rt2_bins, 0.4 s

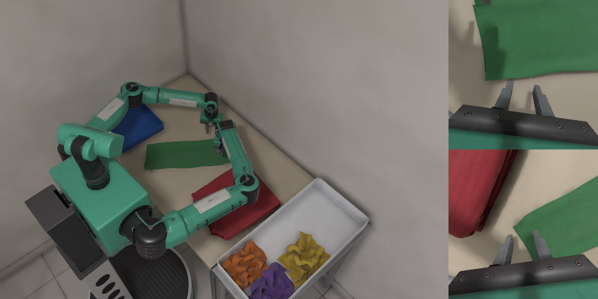R 668 2 67, 3 3 -100, -54 84 1, 38. L 718 159 68, -4 -4 -100, -58 81 0, 38. Base. Camera -114 -799 1543, 43 44 -79, 72 -69 0

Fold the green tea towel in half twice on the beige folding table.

0 127 126 122 132 121 161 184 147 90 121 123 134 166 183 128 128 128
